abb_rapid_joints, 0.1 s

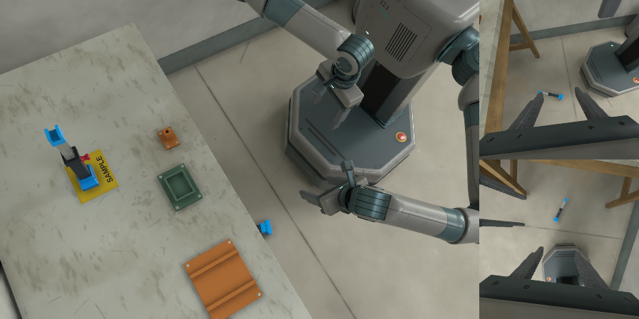R joints 109 9 -84 106 -70 92 -71, 457 67 881, 1 0 -100, -18 -98 0, 80. L joints 75 50 -64 102 107 -86 -49, 579 198 770, -9 -50 -86, -98 18 0, 80. Torso joints 458. Base. Camera 1059 330 1914, -29 -27 -92, -77 64 6
T_ROB_R: MoveAbsJ [108.9,8.6,-84.4,106.5,-70.3,92.5,-70.5], vmax, fine, tool0;
T_ROB_R: g_MoveTo 79.7;
T_ROB_L: MoveAbsJ [74.6,50.1,-64.1,102.0,106.6,-85.7,-49.0], vmax, fine, tool0;
T_ROB_L: g_MoveTo 80.4;
Set_torso [458.3];
Set_base [0.0,0.0,0.0];

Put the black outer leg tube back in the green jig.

T_ROB_R: MoveAbsJ [108.8,8.6,-84.3,106.5,-70.4,92.5,-70.4], vmax, fine, tool0;
T_ROB_L: MoveAbsJ [74.5,50.1,-63.9,101.9,106.5,-85.8,-49.1], vmax, fine, tool0;
Set_torso [434.2];
